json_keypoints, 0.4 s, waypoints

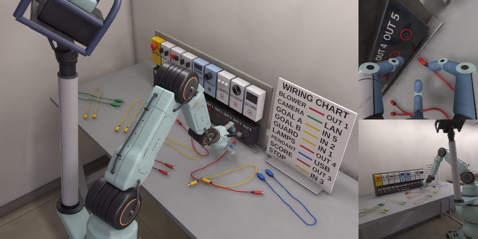R 579 213 48, 76 20 -62, -60 -16 -78, 52, tips 0 -42 144, 26 15 134, -26 15 134. Base. Camera -272 -687 1044, 45 67 -59, 83 -56 -1
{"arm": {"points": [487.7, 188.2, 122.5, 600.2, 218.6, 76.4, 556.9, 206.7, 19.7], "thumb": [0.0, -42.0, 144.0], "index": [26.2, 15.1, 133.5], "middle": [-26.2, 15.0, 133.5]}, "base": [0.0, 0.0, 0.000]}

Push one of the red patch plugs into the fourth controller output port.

{"arm": {"points": [488.0, 187.9, 122.6, 593.9, 216.4, 67.8, 564.0, 208.2, 28.7], "thumb": [0.0, -26.4, 132.7], "index": [17.7, 10.0, 132.7], "middle": [-17.7, 9.9, 132.7]}, "base": [0.0, 0.2, 0.000]}
